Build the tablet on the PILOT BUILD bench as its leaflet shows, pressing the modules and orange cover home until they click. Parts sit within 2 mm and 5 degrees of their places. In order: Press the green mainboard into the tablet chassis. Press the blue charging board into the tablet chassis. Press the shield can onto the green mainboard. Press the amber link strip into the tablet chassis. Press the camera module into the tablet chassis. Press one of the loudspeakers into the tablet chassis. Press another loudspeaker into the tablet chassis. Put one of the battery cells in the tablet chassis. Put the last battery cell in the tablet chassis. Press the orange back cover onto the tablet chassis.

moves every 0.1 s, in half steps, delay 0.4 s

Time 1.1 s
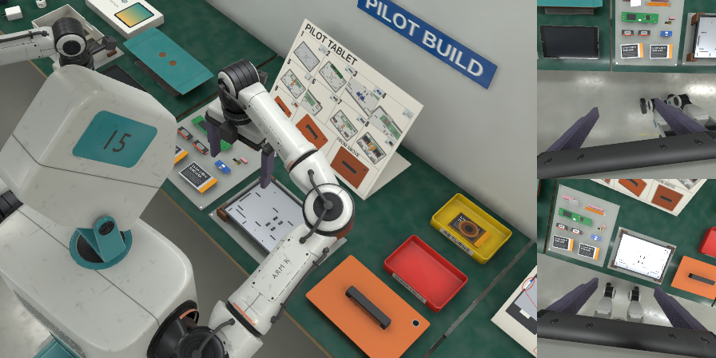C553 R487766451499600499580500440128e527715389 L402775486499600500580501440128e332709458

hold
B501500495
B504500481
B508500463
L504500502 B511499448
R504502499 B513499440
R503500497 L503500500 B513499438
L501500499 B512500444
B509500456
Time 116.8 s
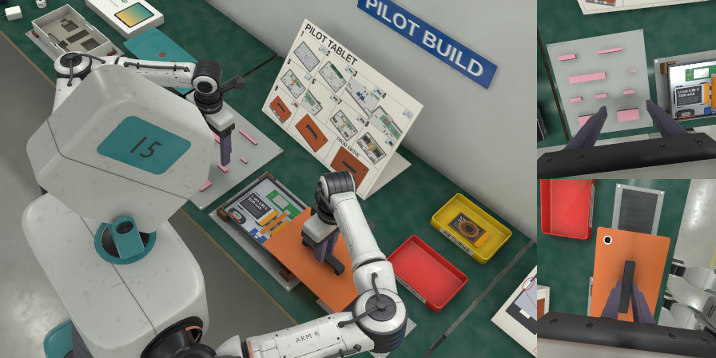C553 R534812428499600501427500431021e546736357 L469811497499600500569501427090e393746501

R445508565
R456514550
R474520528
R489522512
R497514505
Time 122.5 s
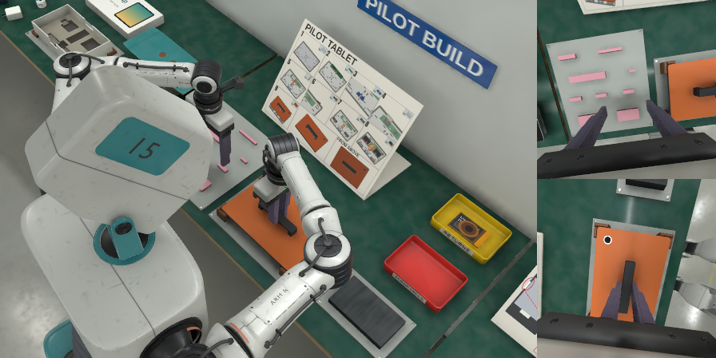C553 R511819454499600501427500431021e530742382 L468811497499600500569500427090e393746501

R499500496499502501500
R499502496
R498504494
R498506494
R498512494
R498516494
R499520496
R498522494
hold
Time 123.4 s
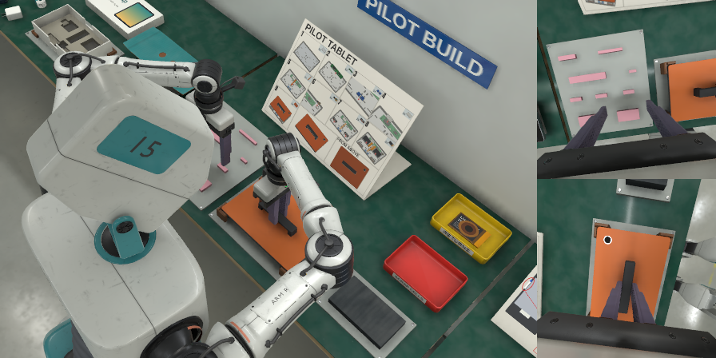C553 R511819454499600501427500431021e530742382 L468811498499600500569500427090e393746501

R498524494
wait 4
R499514496
R499506496
R498502494
R498500494
hold
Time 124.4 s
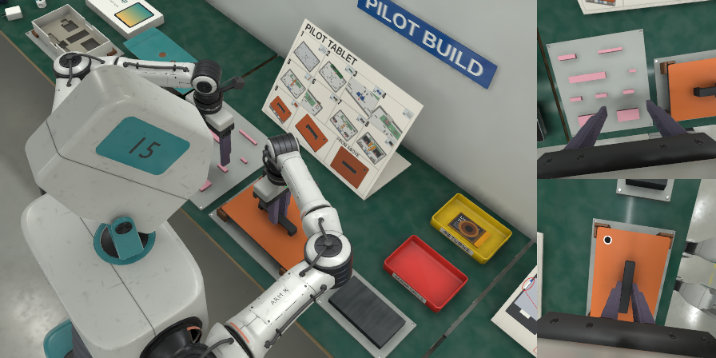C553 R511819454499600502427500431021e530742382 L468811497499600500569500427090e393746501

hold
R496500493
R496502493
R496506493
R496510493
R496514493
R496518493
R496520493
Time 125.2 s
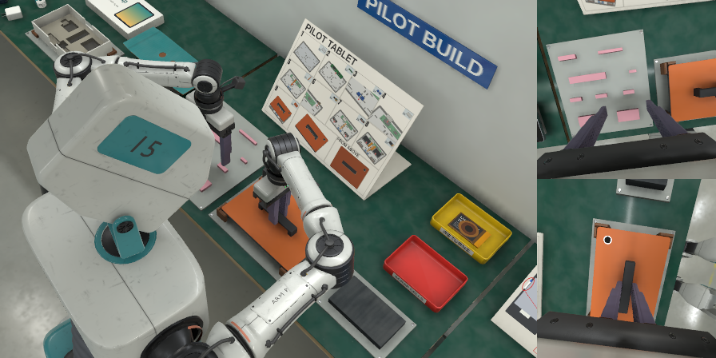C553 R511819454499600502427500431021e530742382 L469811498499600500569500427090e393746501

R496522493
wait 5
R496512493
R495502491499502501539
R495500491
hold
L499498499
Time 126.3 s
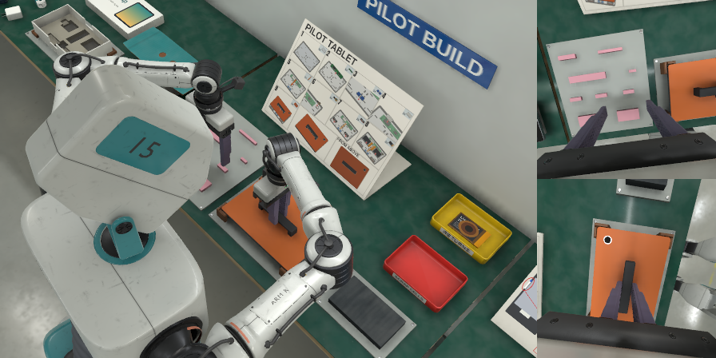C553 R511819454499600502427500431021e530742382 L468811497499600500569500427090e393746501

hold
hold
R501498501
R501482501e499484501
R501462501
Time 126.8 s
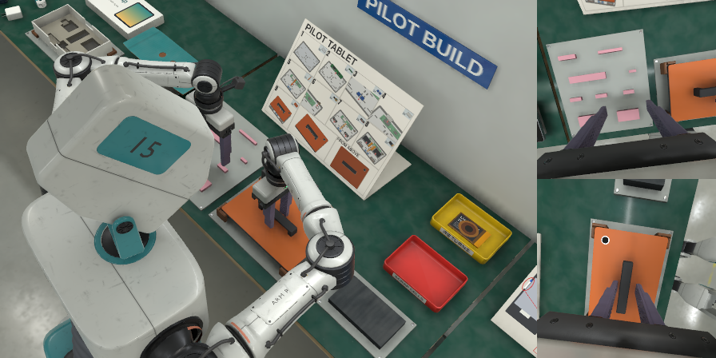C553 R510819453499600501427500432060e531742381 L468811497499600500569500427090e393746501

R501436499
R505420490
R516424470
R527440446
R530466441
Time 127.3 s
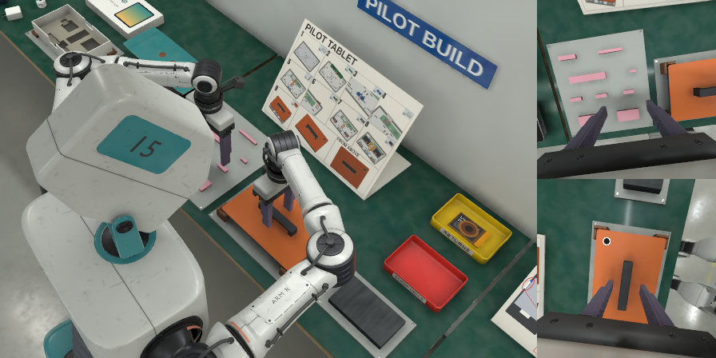C553 R511813453498600501427500432060e531737381 L468811497499600500569500427090e393746501

R529488445
R521500457
R513500472
R506500486
hold
